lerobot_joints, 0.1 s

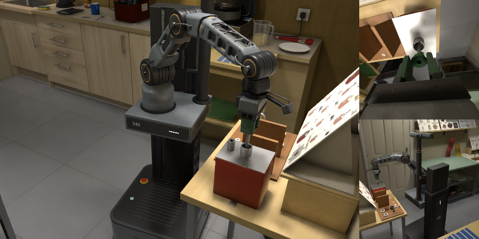R joints -54 34 69 0 77 -27, 376 438 258, 0 0 -100, 99 -16 0, 34. Torso joints 464. Base. Camera 1191 515 748, -81 -29 -51, -35 94 1
{"j1.pos": -54.2, "j2.pos": 33.7, "j3.pos": 69.5, "j4.pos": -0.1, "j5.pos": 76.8, "j6.pos": -26.7, "grip.pos": 36, "t1.pos": 463.6, "forward.pos": 0.0, "left.pos": 0.0, "turn_left.pos": 0.0}

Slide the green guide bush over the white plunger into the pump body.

{"j1.pos": -54.2, "j2.pos": 34.2, "j3.pos": 72.4, "j4.pos": -0.1, "j5.pos": 73.3, "j6.pos": -26.7, "grip.pos": 26, "t1.pos": 463.5, "forward.pos": 0.0, "left.pos": 0.0, "turn_left.pos": 0.0}
